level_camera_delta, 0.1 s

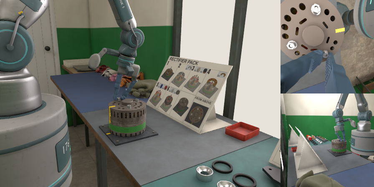R -95 265 883, -25 97 -1, -97 -25 -4, 12. Camera 399, 0 27 96, 100 0 0

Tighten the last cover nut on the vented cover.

R500500500500500500497
